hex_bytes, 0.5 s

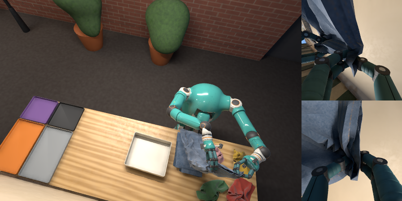R 392 954 115, 3 2 -100, 0 -100 -2, 2, tips 0 -10 144, 12 8 148, -12 9 148. L 529 953 85, -85 -12 -52, 53 -12 -84, 0, tips 0 7 144, 12 -8 146, -12 -4 146. Base. Camera 2483, 5 87 48, 100 -5 0

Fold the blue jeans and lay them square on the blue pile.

7DFB2B8795707FA753FFF8008008008008008008008008005068C78BB800687978FFF800800800800800800800800800800800800
